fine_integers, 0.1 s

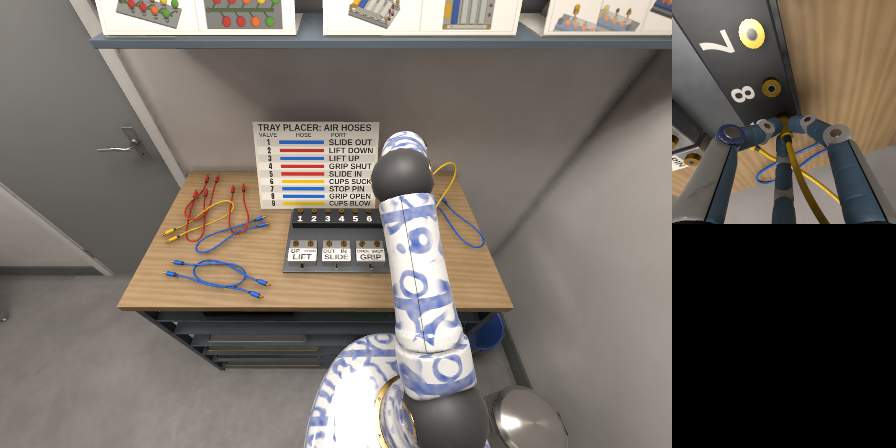R 648 -99 70, 11 -20 -97, 69 -69 22, 9, tips 0 -10 145, 11 6 147, -14 7 147. Base. Head 0 50. Camera 16 151 732, 64 0 -77, 0 -100 0
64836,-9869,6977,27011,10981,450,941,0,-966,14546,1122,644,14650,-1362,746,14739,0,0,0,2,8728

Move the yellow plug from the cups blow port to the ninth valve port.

64932,-9971,6658,27025,10987,434,1128,0,-1118,14538,1272,686,14597,-1387,757,14697,8,-6,1,0,8728
